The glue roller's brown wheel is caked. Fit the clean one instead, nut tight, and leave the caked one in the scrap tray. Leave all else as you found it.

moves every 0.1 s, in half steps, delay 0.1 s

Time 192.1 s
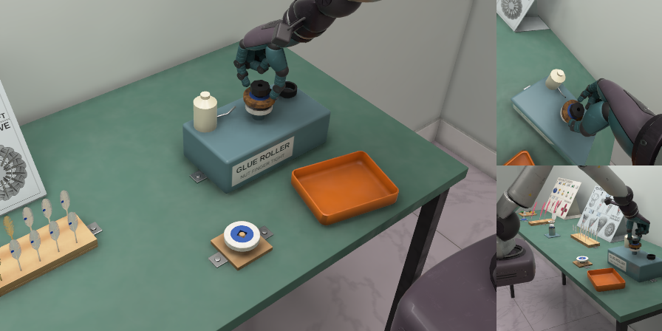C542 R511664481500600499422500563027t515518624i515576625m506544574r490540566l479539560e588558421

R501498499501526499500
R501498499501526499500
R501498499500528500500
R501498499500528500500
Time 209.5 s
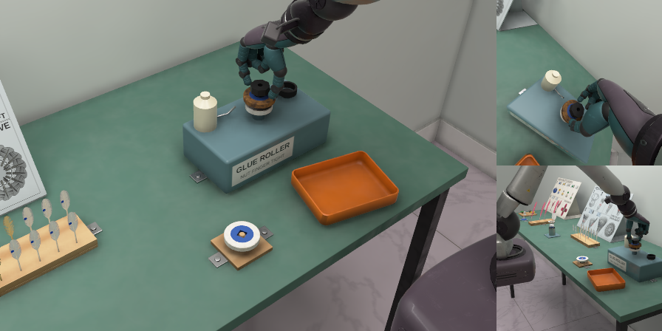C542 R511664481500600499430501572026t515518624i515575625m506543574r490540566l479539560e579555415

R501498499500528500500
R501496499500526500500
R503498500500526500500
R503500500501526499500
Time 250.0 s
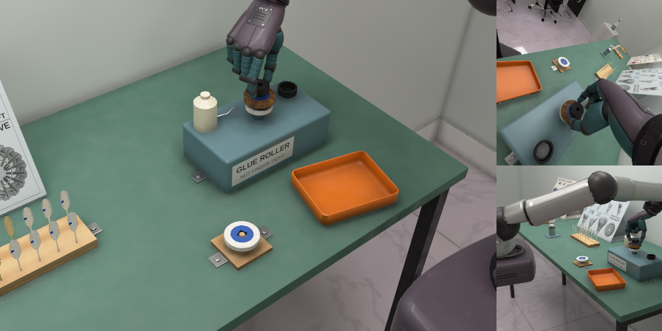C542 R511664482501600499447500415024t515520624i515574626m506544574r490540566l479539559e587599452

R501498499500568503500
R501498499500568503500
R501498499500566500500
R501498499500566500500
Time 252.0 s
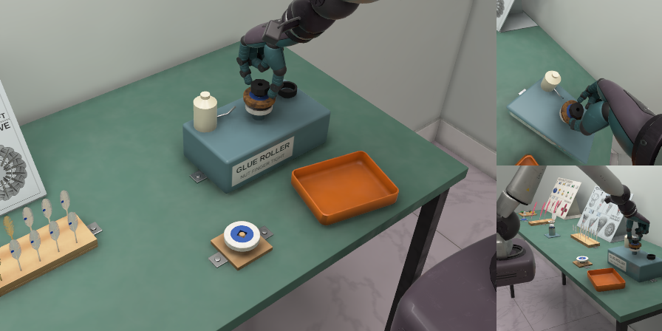C542 R511663481499600499430500571024t515520624i515574626m506544574r490540566l479539559e579555415

R501498499501526499500
R501498499500526500500
R501498499500526500500
R501498499500526500500
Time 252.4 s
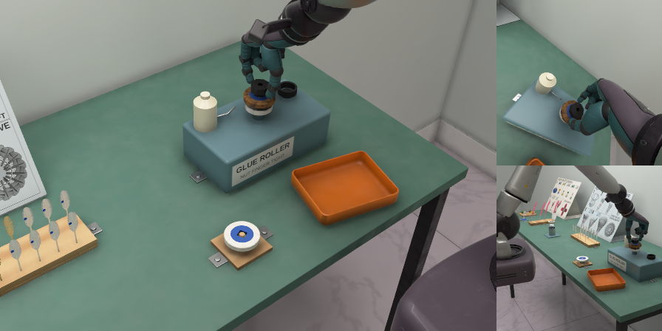C542 R511663481499600499442500581024t515520624i515574626m506544574r490540566l479539559e570554408

R503498500500526500500
R503498500500526500500
R503500500501526499500
R501500499501526499500
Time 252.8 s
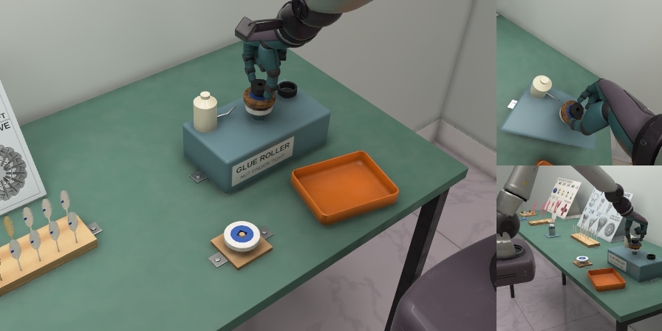C542 R511663481499600499456500590024t515520624i515574626m506544574r490540566l479539559e562554402

R501498499501528499500
R504498498500528500500
R503498500500526500500
R503498500500530500500
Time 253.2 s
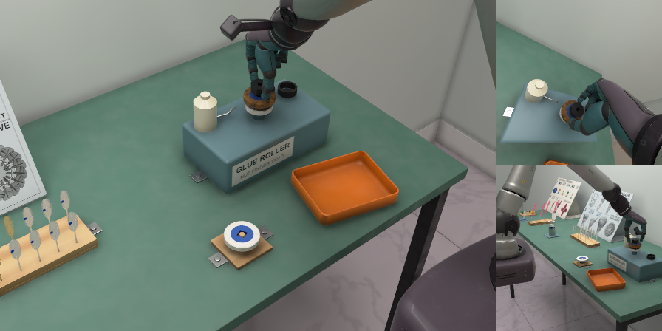C542 R511663481499600500471500596024t515520624i515574626m506544574r490540566l479539559e553556395

R503500500500538500500
R501498499500544500500
R503498500501548499500
R503498500501548499500
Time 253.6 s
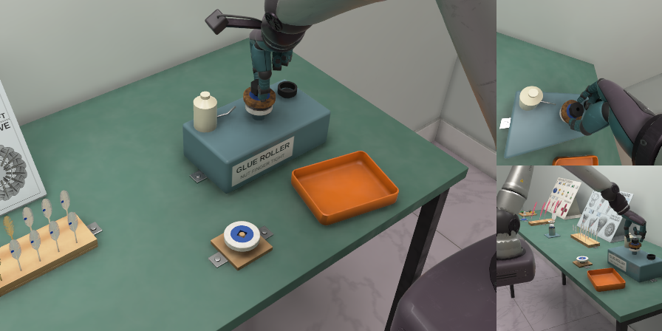C542 R511664481499600499495501600024t515520624i515574626m506544574r490540566l479539559e543560387

R503498500501536499500
R501498499500520500500
R503498500
hold
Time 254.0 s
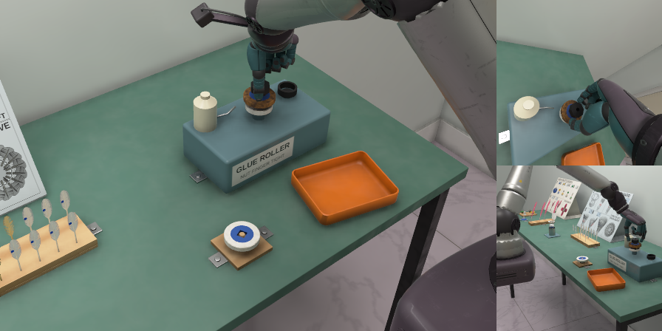C542 R511663481499600500511500599024t515520624i515574626m506544574r490540566l479539559e537564384

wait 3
Rt500505500i500493500
hold
Rt500505500i500493500
Rt500505500i500498500
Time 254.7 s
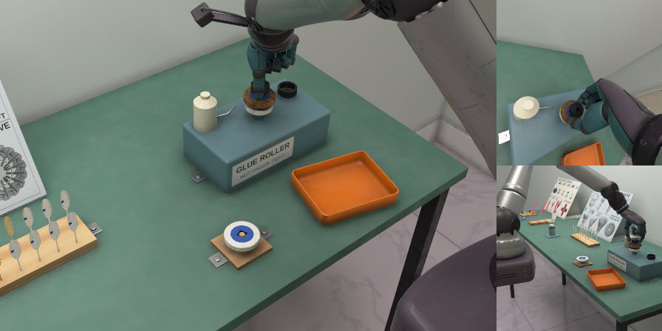C542 R511663481499600500511500599018t515524625i515569626m506544574r490540566l479539559e537564384

Rt500503499i501494498
Rt501508498i502489497m500500498r500500498l500500499
Rt501512497i502485496m500500497r500500497l500500497
Rt501513497i502485496m500500497
Rm500500497r500500497l501500497
Rt501512497m500500497r500500497
Rm500500497l500500498
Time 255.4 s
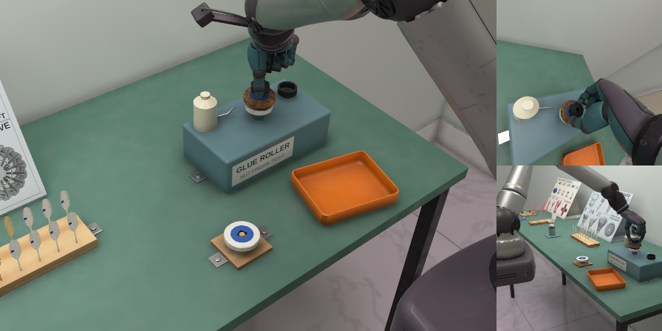C542 R511664481499600500511500599016t515525624i515568625m506544570r490540562l479540556e537564384

Rm500500497r500500497l500500498
hold
Rm500500497r500501497l500501498
hold
Rm500500497r500501498l500501498
hold
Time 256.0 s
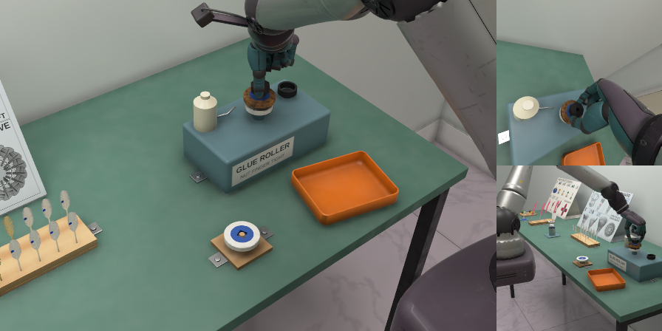C542 R511664481499600500511500599016t515525624i515568625m507544565r490541558l479541552e537564384

hold
Rm500501499r500501499l500501499
hold
hold
Rr499502499
hold
hold
R503498500
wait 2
R503498500500494500500
R503498500500480500500
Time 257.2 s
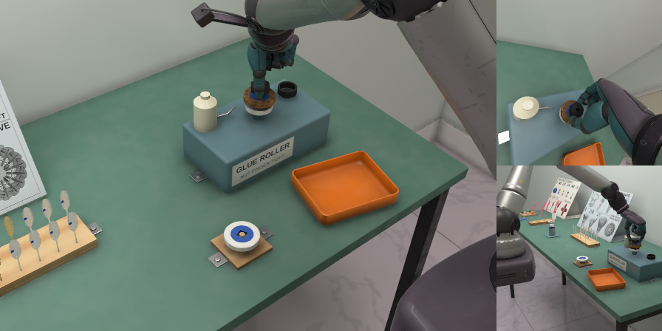C542 R511664481499600500511500599016t515525624i515568625m506545563r490543556l478542551e537564384

R504498498500466500500
R504498498501458501500
R503498500501456501500
R503498500500456500500
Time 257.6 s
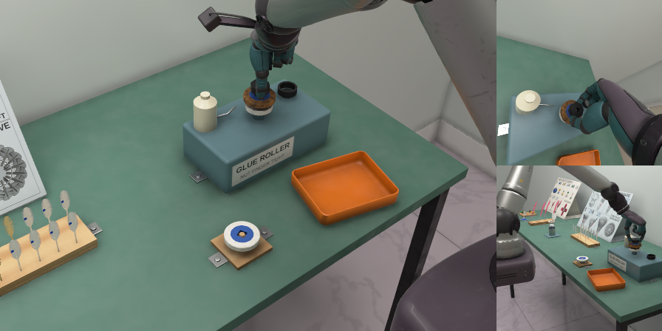C542 R511664481500600500492500600016t516525624i515568625m506545563r490543556l478542551e545559389

R503498500500456500500
R503496500500460500500
R501496499500466503500
R501498499500472503500
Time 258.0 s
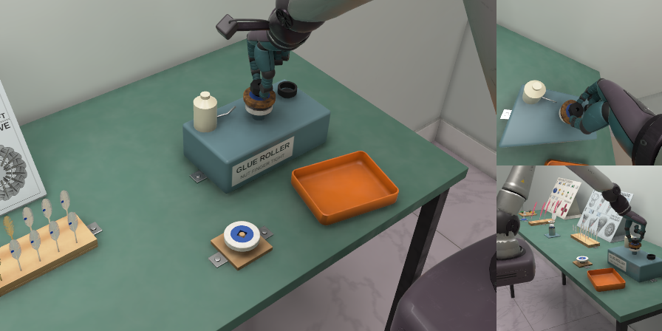C542 R511664481500600500467500594016t516525624i515568625m506545563r490543556l478542551e556555397

R501498499499474501500
R504498498500476500500
R503498500500476500500
R504498498500476500500t498512497
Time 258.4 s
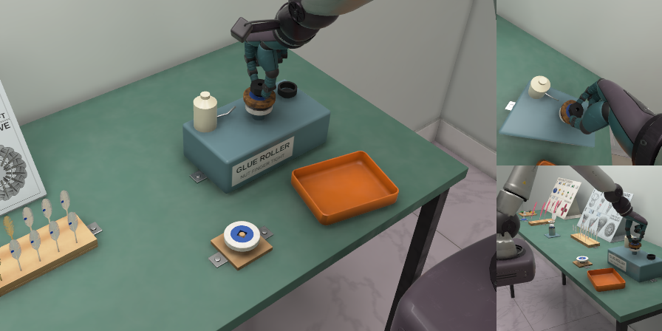C542 R511664481500600500453500588016t516525624i515568625m506545563r490543556l478542551e564554403

R503498500499476501500
R503498500499476501500
R503498500499476501500
R503498500501476501500
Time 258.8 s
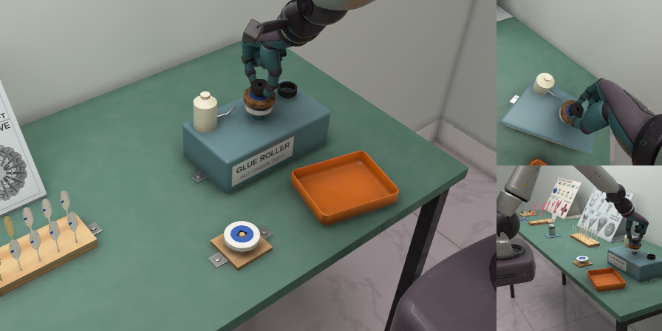C542 R511664481500600499440500580016t515525624i515568625m506545563r490543556l478542551e572554409

R503498500501474501500
R503498500500472500500
R503498500499466501500
R503498500499462501500
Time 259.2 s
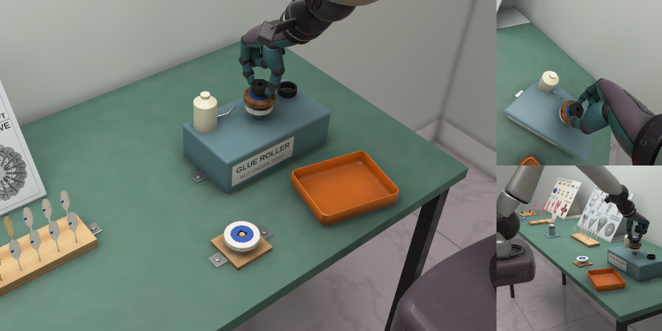C542 R511663481500600500428500570016t515525624i515568625m506545563r490543556l478542551e581556416

R503498500499458501500
R503498500500458500500
R503498500500458500500
R501498499499458501500
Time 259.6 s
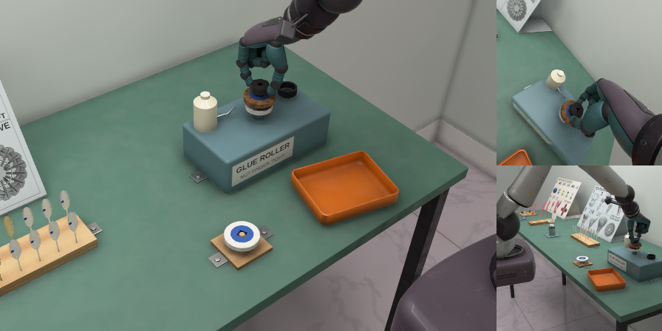C542 R511663481500600500413500550016t515525624i515568625m506545563r490543556l478542551e592561425

R501498499499452501500
R501498499499442501500
R501498499500434500500
R501498499499430501500
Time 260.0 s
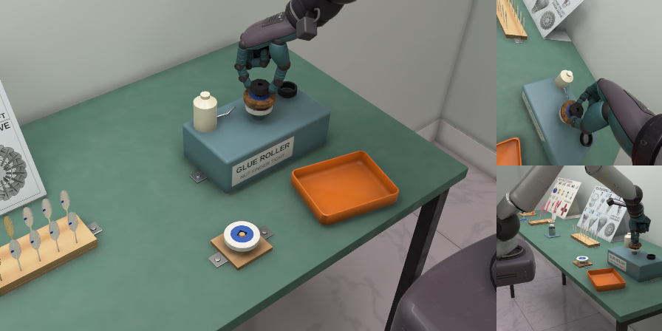C542 R511663481500600499402500522016t515525624i515568625m506545563r490543556l478542551e602570434

R501498499499428501500
R503498500499430501500
R503498500500432500500
R501498499500434500500
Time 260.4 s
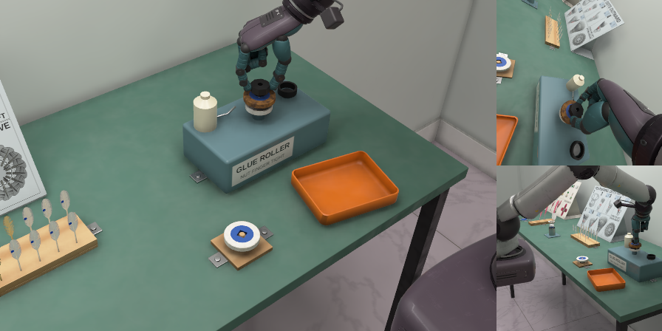C542 R511663481500600499402500479016t515525624i515568625m506545563r490543556l478542551e604582443

R501498499500434500500
R501498499500434500500
R501500499500434500500
R501498499500434500500
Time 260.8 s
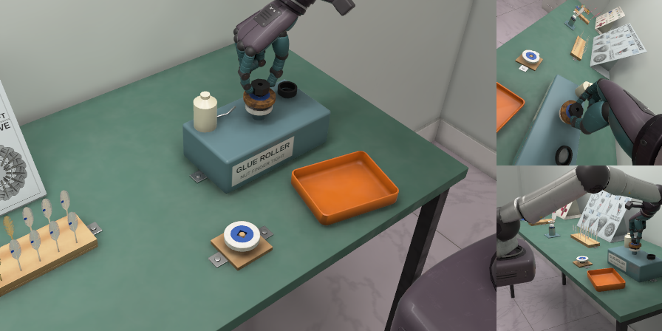C542 R511663481500600499418499443016t515525624i515568625m506545563r490543556l478542551e598591449

R501500499500434500500
R500500497500432500500
R500500497500428500500
R501498499500426500500
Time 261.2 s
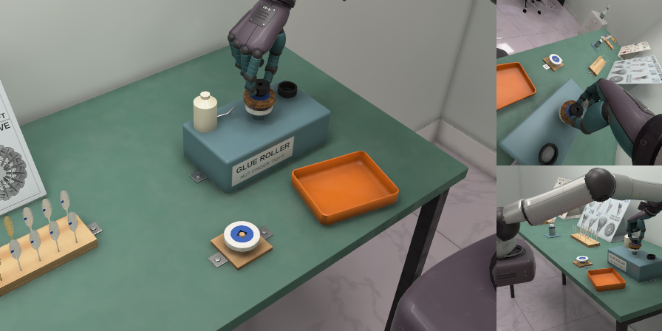C542 R511663481500600499443499418016t515525624i515568625m506545563r490543556l478542551e591597451

R501500499501424499500
R501498499501440499500
R500498497500464497500
hold
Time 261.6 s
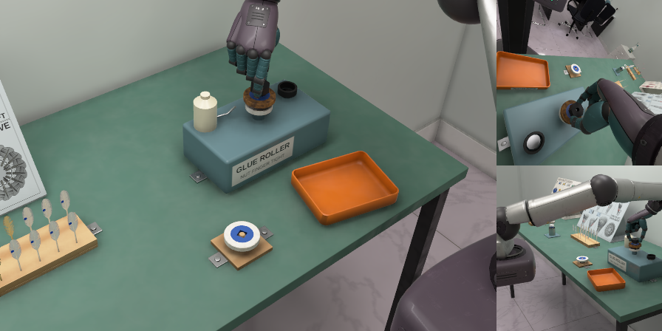C542 R511663481500600499486499401016t515525624i515568625m506545563r490543556l478542551e576603451

Rt501512497
hold
hold
hold
hold
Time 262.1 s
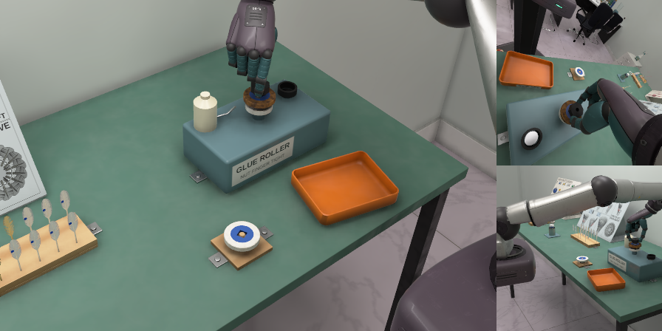C542 R511663481501600499489499401017t515525624i515567625m506545563r490543556l478542551e575603451

R503496500
hold
R503494500
hold
R501498499
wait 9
R503498500
hold
hold
hold
hold
hold
hold
Rt500508498i501491498
Rt500502500i500498500
Rt500498500i500501500
Rt500496500i500503500
Rt500496500i500503500
hold
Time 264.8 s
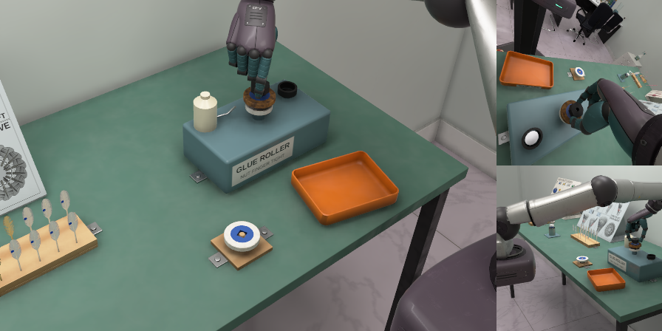C542 R511663482501600499489499401021t515522624i515571626m506545563r490543556l478542551e575603451

Rt500499500i500502500m500500502r500499501l500499501
Ri500502500m500499506r500499502
Rm500498507r500498506l501498505
Rt500499500m500499507r500499504l501499504
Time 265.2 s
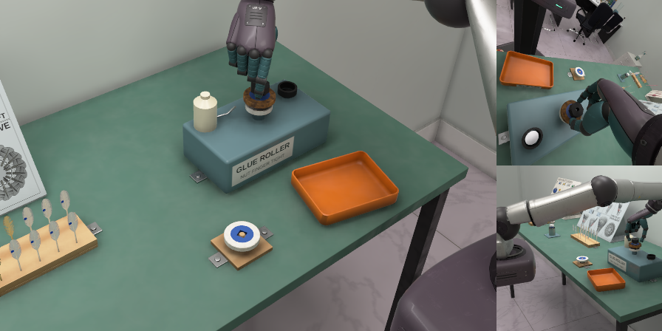C542 R511663482501600499489499401023t515521624i515573626m506544568r490542558l478540552e575603451

Rm500500505r500499506l501499506
Rm500500504r500499505
Rl500499504
Rl500500502
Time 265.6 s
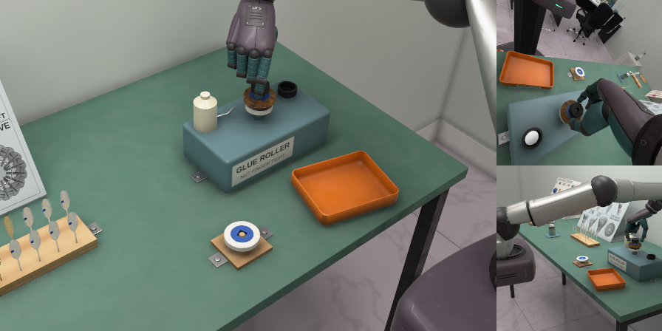C542 R511663482501600499489499401024t515520624i515574626m507543573r490540564l479539558e575603451

Rr500500501l500500501
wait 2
R501500499500508500500
R501500499500530500500
R503498497500554500500
R504498498500570500500
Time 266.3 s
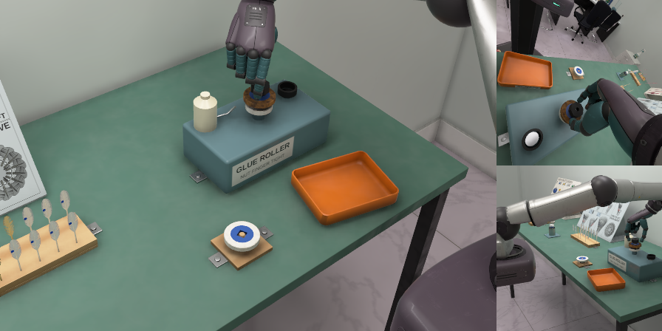C542 R511664482501600499479499402024t515520624i515574626m507543574r490540566l479539560e579601452

R504496498500574500500
R501498499500572500500
R501498499501572501500
R501498499500570503500
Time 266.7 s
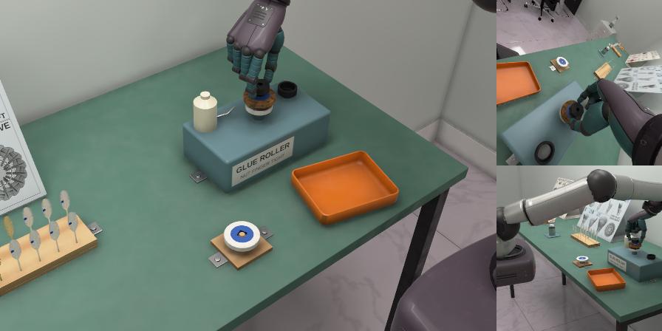C542 R511663481501600499440500420024t515520624i515574626m507543574r490540566l479539560e592594450

R503498500500568503500
R503498500500566503500
R501498499500566500500
R501498499500566500500
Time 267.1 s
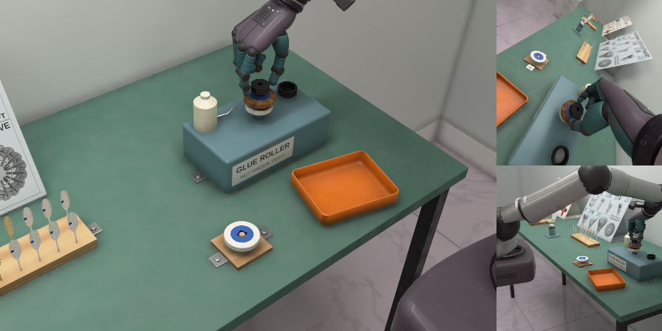C542 R511663482500600499413499451024t515520624i515574626m507543574r490540566l479539560e601586446

R501498499500566500500
R501498499501566501500
R503498497501568501500
R501498496501568501500
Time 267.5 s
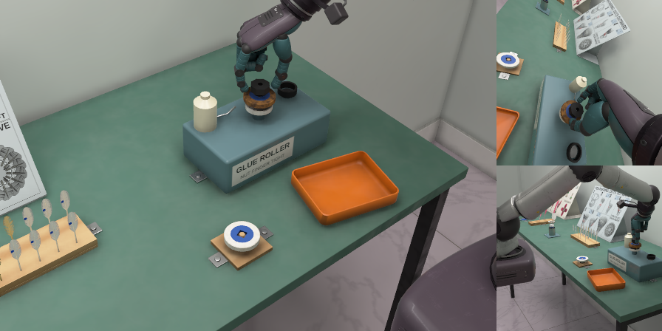C542 R511663481500600498401500489024t515520624i515574626m507543574r490540566l479539560e603576439

R501498496500570500500
R500498497500566500500
R501498499501562499500
R501498499501558499500
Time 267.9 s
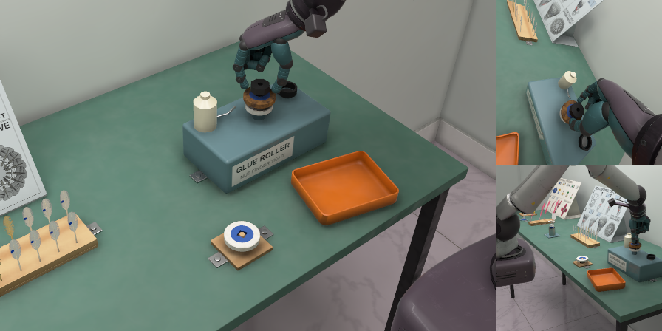C542 R511663481499600498405500530024t515520624i515574626m507543574r490540566l479539560e597565429

R501498499501556499500
R500498500501550501500
R500498500501540501500
R503498500501532501500
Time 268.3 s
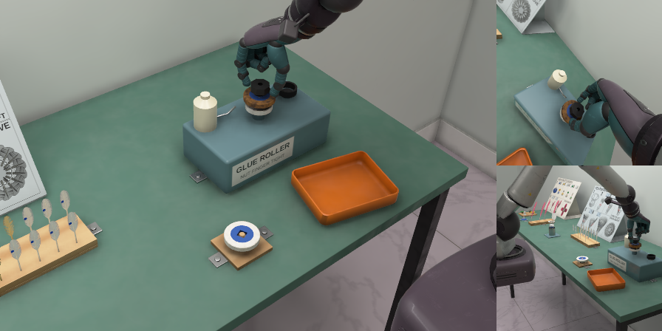C542 R511663481499600499419500559024t515520624i515574626m507543574r490540566l479539560e586557420

R503496500501528499500
R503498497501526499500
R501498499500526500500
R501498499500526500500
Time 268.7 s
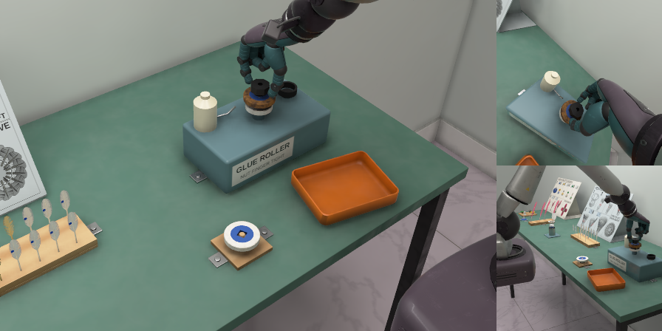C542 R511663481499600499431500572024t515520624i515574626m507543574r490540566l479539560e577555413

R503498500500526500500
R501498499501526499500
R501498499501526499500
R501498499500526500500
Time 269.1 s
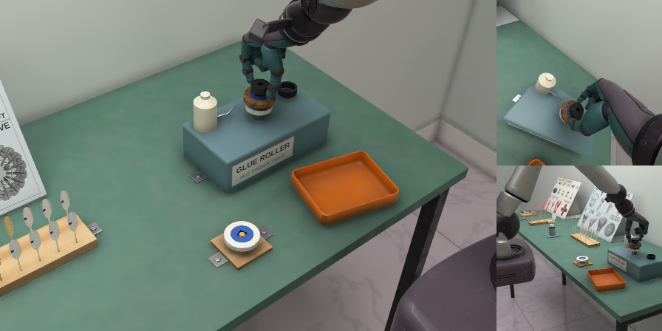C542 R511663481499600499443500582024t515520624i515574626m507543574r490540566l479539560e568553406

R503498500500526500500
R503498500500526500500
R501498499501526499500
R501498499501526499500
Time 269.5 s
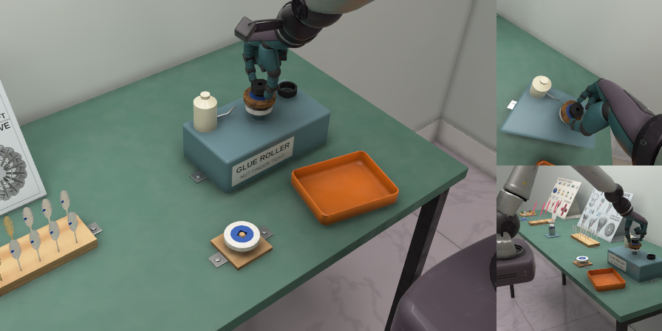C542 R511663481499600499457500590024t515520624i515574626m507543574r490540566l479539560e560554400

R501500499500526500500
R503500500500526500500
R503498500500528500500
R503498500500536500500
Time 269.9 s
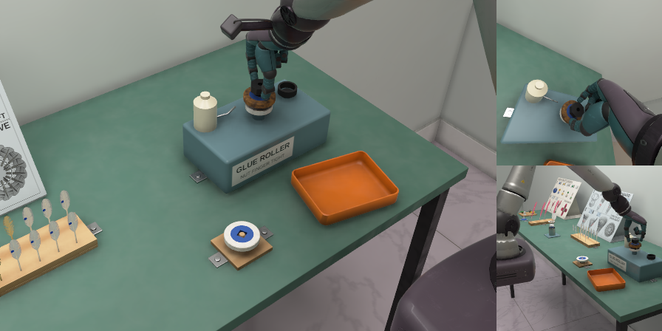C542 R511663481499600500471500596024t515520624i515574626m507543574r490540566l479539560e551556394

R503498500500544500500
R501498499501548499500
R501498499501550499500
R503498500501540499500
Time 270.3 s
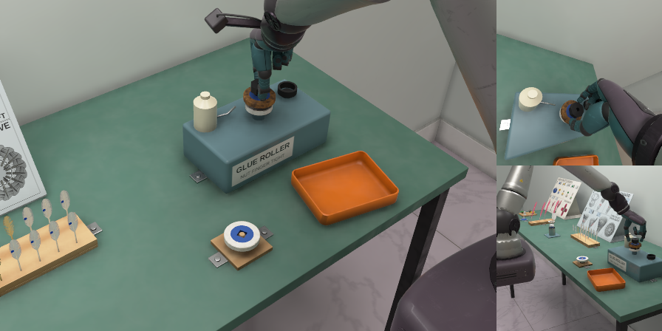C542 R511663481499600500497500600024t515520624i515574626m507543574r490540566l479539560e540562385

R501498501500524500500
hold
R503500500
hold
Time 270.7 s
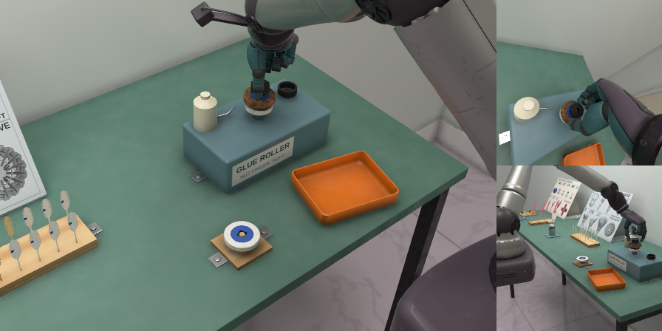C542 R511663481499600500511500599024t515520624i515574626m507543574r490540566l479539560e536564383

R504500498
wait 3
R503498500t500505501i500494500
hold
Rt500505500i500494500
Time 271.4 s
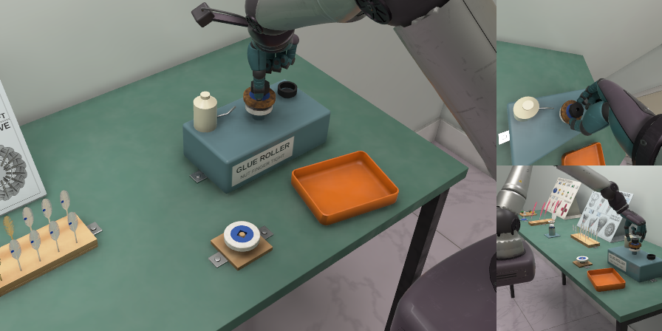C542 R511663481499600500511500599019t515523625i515570626m507543574r490540566l479539560e536564383

Rt500506500i500493500
Rt501505499i501495499
Rt501509498i502490498m500501498r500500498l500500498
Rt501514496i502486496m500500497r500500497l501500497
Rm500500497
Rt501515497i502485496m500500497r500500497l501501497
Rm500500497r500500497
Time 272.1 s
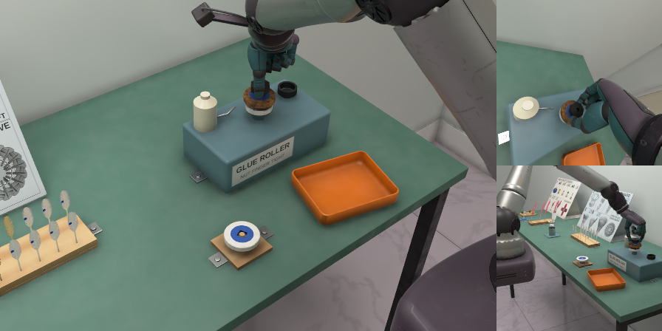C542 R511663481499600500511500599016t515525624i515568626m507543570r490540563l479539556e536564383

Rm500500497l500500498
Rt501515496m500500497r500501497l500500498
hold
Rm500500497r500501497l500501498
hold
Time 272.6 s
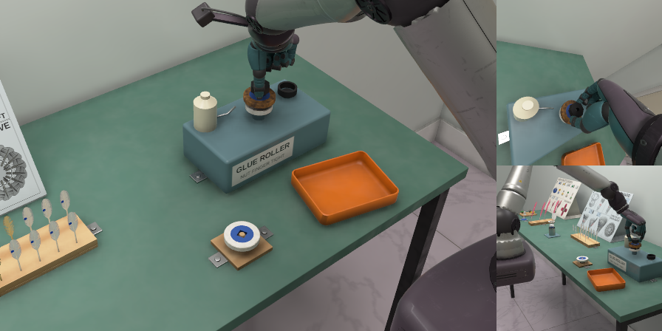C542 R511663481499600500511500599016t515525625i515568626m507544565r490541558l479540553e536564383

hold
Rm500501498r500501498l500501499
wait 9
R503498500500492500500
R503498500500478500500
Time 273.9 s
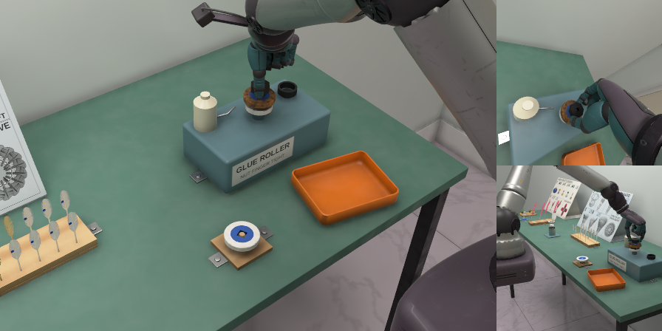C542 R511663481499600500510500599016t515525625i515568626m507545563r490542556l478542551e536564383

R503498500500466500500
R503498500500458500500
R503498500500456500500
R503498500501456501500
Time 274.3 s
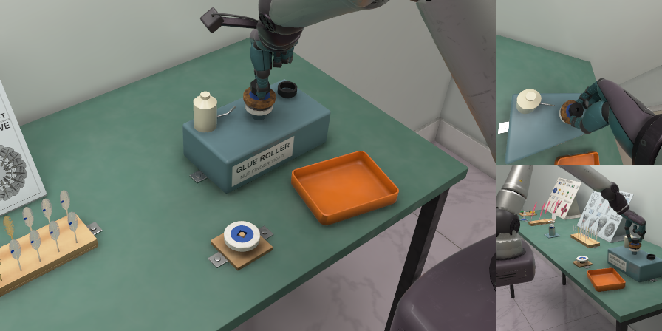C542 R511663481500600500488500599016t515525625i515568626m507545563r490542556l478542551e544559389

R503498500500456503500
R503498500500460503500
R503498500499466501500
R501498499500472500500
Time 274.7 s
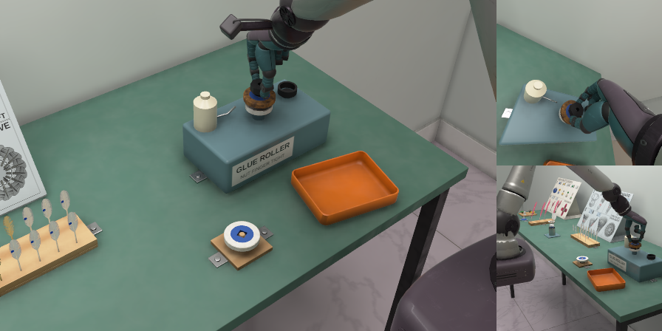C542 R511663481499600500464500593016t516525625i515568626m507545563r490542556l478542551e556555397

R501498499500476500500
R501498499500476500500
R503498500499476501500
R503498500499476501500
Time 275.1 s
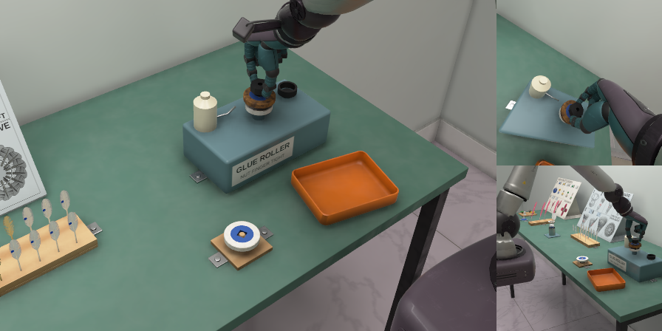C542 R511663481500600500451500587016t515525625i515568626m507545563r490542556l478542551e564554403

R503498500499476501500
R501498499501476501500
R501498499501476501500
R501498499500474500500
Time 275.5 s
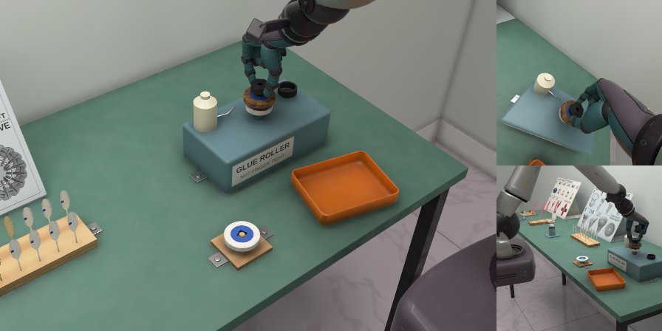C542 R511663481499600500439500579016t515525625i515568626m507545563r490542556l478542551e572554409

R503498500499474501500
R503498500499470501500
R503498500499466501500
R501498499500462500500
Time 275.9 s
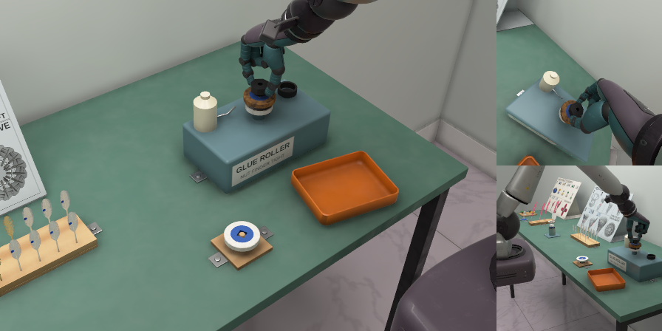C542 R511663481499600499426500567016t516525625i515568626m507545563r490542556l478542551e581556416

R501498499500460500500
R501498499500458500500
R503498500499458501500
R503498500499458501500
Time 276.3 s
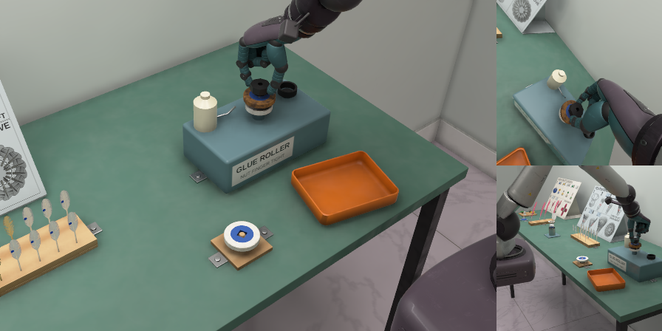C542 R511663481500600499412500547016t516525624i515568626m507545563r490542556l478542551e592561425

R501498499499452501500
R501498499500442500500
R501498499499434501500
R501498499499428501500
